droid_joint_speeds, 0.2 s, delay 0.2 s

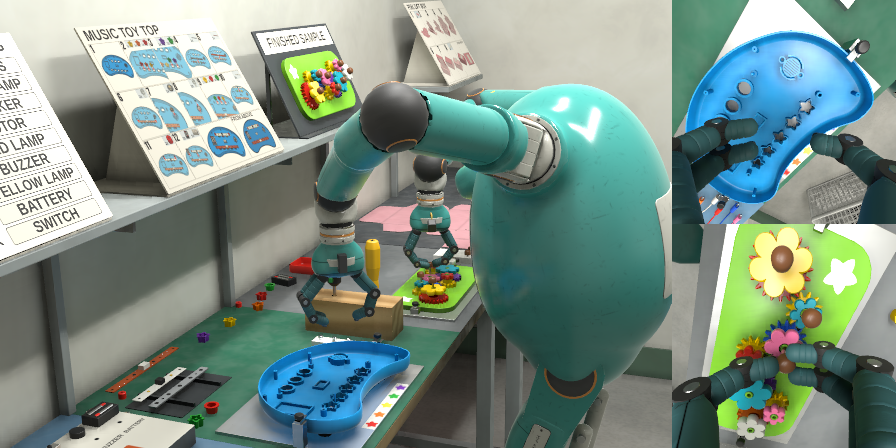R joints 80 59 -88 131 73 -74 64, 306 -153 67, 0 0 -100, 89 45 0, 6, tips 0 -12 129, 12 10 131, -12 11 130. L joints 109 102 -125 136 -95 60 -90, 278 361 123, 0 0 -100, -78 -63 0, 44, tips 0 31 129, 12 -30 130, -12 -30 131. Torso joints 484. Base. Camera -385 1658 677, 44 -86 -25, -89 -45 -3

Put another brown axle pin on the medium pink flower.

[-0.04, -0.01, -0.02, -0.02, -0.05, 0.02, -0.01, 1.00, 0.000, 0.000, 0.000, 0.000, 0.000, 0.000, 0.000, 0.000, 0.000, 0.00, 0.00, 0.00, 0.00, 0.00, 0.00, 0.00, 0.65, 0.000, 0.000, 0.000, 0.000, 0.000, 0.000, 0.000, 0.000, 0.000, 0.000, 0.000, 0.000, 0.00]
